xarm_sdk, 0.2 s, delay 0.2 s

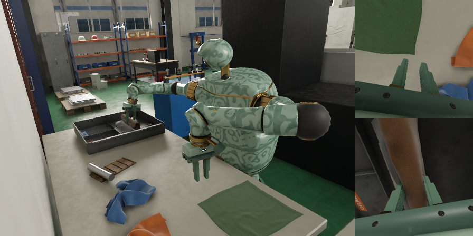R 360 -661 66, 24 0 -97, -97 -2 -24, 36. L 440 230 131, 0 0 -100, 99 -15 0, 24. Base. Camera 838 777 570, -48 -82 -32, -85 52 -7
right.set_servo_cartesian([359.9, -661.0, 66.5, -166.3, -0.1, -88.7])
right.set_gripper_position(281)
left.set_servo_cartesian([440.0, 230.3, 130.7, 179.8, 0.1, 81.6])
left.set_gripper_position(188)
base.move(0.0, 0.0, 0.0)

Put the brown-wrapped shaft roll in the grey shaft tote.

right.set_servo_cartesian([341.9, -662.1, 42.2, -167.6, 0.0, -88.5])
right.set_gripper_position(0)
left.set_servo_cartesian([439.8, 230.5, 130.5, 179.8, 0.1, 81.6])
